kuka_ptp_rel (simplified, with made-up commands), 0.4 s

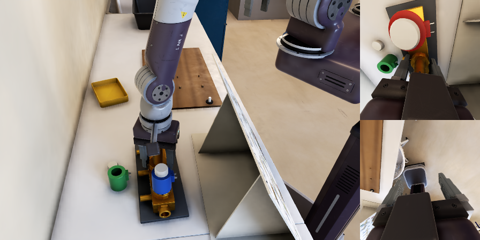R joints -6 27 17 100 0 36 6, 453 -145 217, 0 0 -100, 0 -100 0, 94. L joints 76 43 31 89 1 17 -127, 157 560 59, 0 -1 -100, -77 -64 0, 51. Torso joints 781. Base. Camera -235 828 571, 59 -51 -63, -64 -77 2

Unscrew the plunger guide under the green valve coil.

R: PTP_REL {A1 0.00, A2 -0.04, A3 0.01, A4 0.05, A5 0.00, A6 -0.03, A7 -0.01}
L: PTP_REL {A1 0.00, A2 -0.03, A3 0.01, A4 0.09, A5 -0.03, A6 -0.05, A7 9.63}
L: GRIP(33.9)
